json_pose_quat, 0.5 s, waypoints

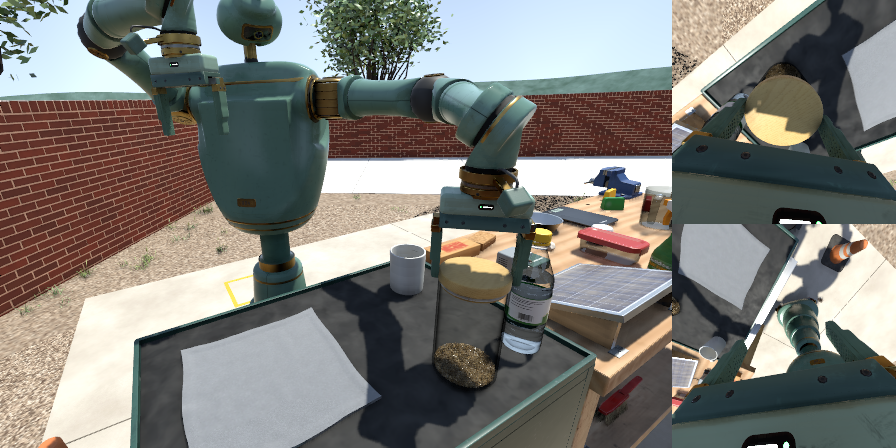R 404 79 381, 0 0 -100, 0 -100 0, 110. L 481 578 179, -1 -1 -100, 0 -100 1, 99. Camera 948 513 420, -90 -27 -35, -28 96 -4
{"right": {"position": [0.404, 0.079, 0.381], "rotation": [0.000, -1.000, 0.000, 0.001], "gripper": 0.110}, "left": {"position": [0.481, 0.578, 0.179], "rotation": [0.004, 1.000, 0.001, -0.004], "gripper": 0.099}}

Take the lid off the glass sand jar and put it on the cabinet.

{"left": {"position": [0.481, 0.578, 0.195], "rotation": [0.001, 1.000, 0.001, -0.005], "gripper": 0.089}}
